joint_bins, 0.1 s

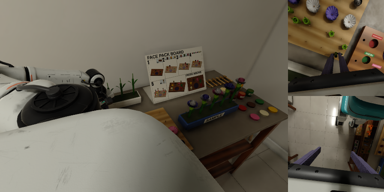R joints 99 42 -62 119 -65 115 -95, 331 -169 373, 0 0 -100, 0 100 0, 128. L joints 91 136 -116 114 -101 67 -79, 89 581 57, 0 0 -100, -86 -52 0, 20. Torso joints 403. Base. Head 69 39. Camera 101 80 603, 28 72 -63, 93 -36 0

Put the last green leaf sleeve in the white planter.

128 128 128 128 128 128 128 255 130 129 128 128 127 129 128 39 128 128 128 128 128 128
